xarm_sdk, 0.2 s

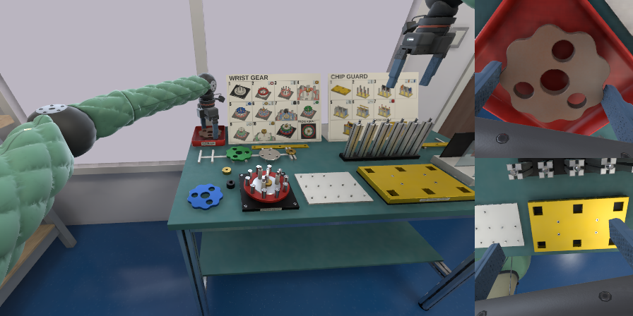R 613 -643 299, 0 0 -100, 0 -100 0, 110. L 981 -90 35, 0 0 -100, -93 -36 0, 104. Base. Camera 149 -26 425, 82 -19 -54, -23 -97 0
right.set_servo_cartesian([613.5, -642.7, 298.5, -179.9, 0.1, 0.0])
right.set_gripper_position(850)
left.set_servo_cartesian([980.6, -89.5, 35.0, -180.0, 0.2, -68.9])
left.set_gripper_position(807)
base.move(0.0, 0.0, 0.0)

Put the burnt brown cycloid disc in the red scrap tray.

right.set_servo_cartesian([613.2, -642.6, 298.6, -179.9, 0.1, 0.0])
left.set_servo_cartesian([980.0, -90.0, 20.3, -180.0, 0.2, -68.9])
left.set_gripper_position(711)
